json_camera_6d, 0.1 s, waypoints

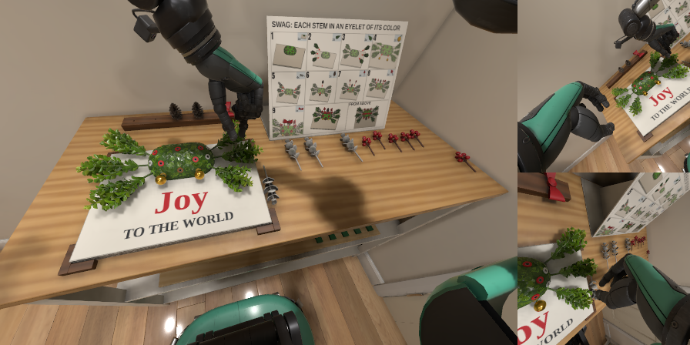R -42 -80 340, 7 90 43, 68 -36 64, 0, tips 15 36 125, 16 58 126, 6 43 74, -10 40 65, -21 40 58. L -279 -36 49, -8 54 84, 5 84 -54, 30, tips 15 -25 125, 24 -70 125, 7 -70 125, -10 -41 66, -22 -39 60. Base. Head -14 36. Camera 1157, 7 -62 -78
{"right": {"position": [-0.042, -0.080, 0.340], "rotation": [-0.732, -0.250, 0.634, 0.678, -0.359, 0.641], "gripper": 0.000, "thumb": [0.015, 0.036, 0.125], "index": [0.016, 0.058, 0.126], "middle": [0.006, 0.043, 0.074], "ring": [-0.010, 0.040, 0.065], "little": [-0.021, 0.040, 0.058]}, "left": {"position": [-0.279, -0.036, 0.049], "rotation": [0.995, 0.007, 0.095, 0.045, 0.841, -0.539], "gripper": 0.030, "thumb": [0.015, -0.025, 0.125], "index": [0.024, -0.070, 0.125], "middle": [0.007, -0.070, 0.125], "ring": [-0.010, -0.041, 0.066], "little": [-0.022, -0.039, 0.060]}, "base": [0.000, 0.000, 0.000], "head": [-0.246, 0.629]}

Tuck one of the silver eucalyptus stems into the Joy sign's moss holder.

{"right": {"position": [-0.010, -0.066, 0.359], "rotation": [-0.541, -0.502, 0.675, 0.810, -0.095, 0.578], "gripper": 0.003, "thumb": [0.015, 0.033, 0.125], "index": [0.015, 0.060, 0.126], "middle": [0.006, 0.043, 0.074], "ring": [-0.010, 0.041, 0.066], "little": [-0.021, 0.039, 0.059]}, "left": {"position": [-0.279, -0.035, 0.047], "rotation": [0.995, 0.005, 0.097, 0.048, 0.843, -0.536], "gripper": 0.031, "thumb": [0.015, -0.025, 0.125], "index": [0.024, -0.070, 0.125], "middle": [0.007, -0.070, 0.125], "ring": [-0.010, -0.041, 0.066], "little": [-0.021, -0.039, 0.059]}, "base": [0.000, -0.001, 0.000], "head": [-0.264, 0.629]}
